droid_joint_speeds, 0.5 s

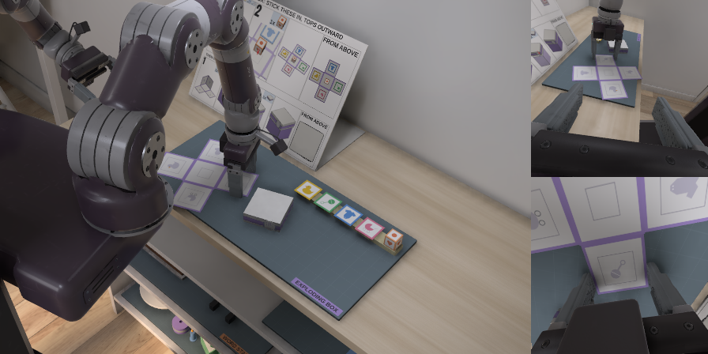R joints -7 62 29 71 0 18 -92, 476 -140 820, 0 0 -100, 99 15 0, 72. L joints 24 76 28 43 -128 -90 -152, 469 178 941, -15 -93 -34, -99 15 1, 94. Torso joints 831. Base. Camera -425 -655 1816, 64 33 -69, 47 -88 1

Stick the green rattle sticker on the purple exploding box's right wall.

[0.00, -0.05, 0.00, 0.04, 0.00, 0.01, 0.00, 0.10, 0.00, 0.00, 0.00, 0.00, 0.00, 0.00, 0.00, 0.00, 0.000, 0.000, 0.000, 0.000]
